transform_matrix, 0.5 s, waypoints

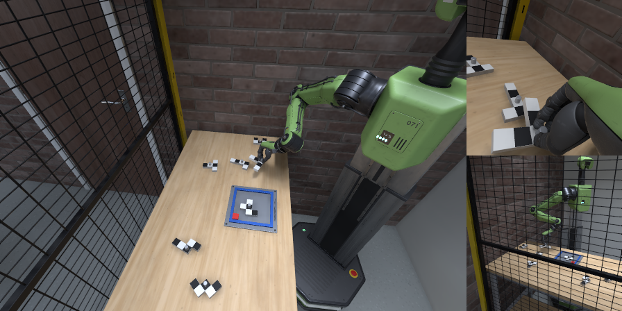R 194 -414 83, 16 -12 -98, -25 -97 8, 5, tips 15 37 125, 24 56 126, 7 57 125, -10 41 60. Base. Camera 785 82 803, -47 -57 -67, -77 63 0
matrix: 0.956 -0.247 0.162 0.194 -0.228 -0.966 -0.124 -0.414 0.187 0.081 -0.979 0.083; gripper: 0.005; thumb: 0.015 0.037 0.125; index: 0.024 0.056 0.126; middle: 0.007 0.057 0.125; ring: -0.010 0.041 0.060
base: 0.000 0.000 0.000

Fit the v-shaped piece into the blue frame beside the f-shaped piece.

matrix: 0.944 -0.291 0.156 0.189 -0.272 -0.953 -0.130 -0.412 0.186 0.080 -0.979 0.082; gripper: 0.000; thumb: 0.016 0.043 0.123; index: 0.024 0.053 0.125; middle: 0.006 0.055 0.124
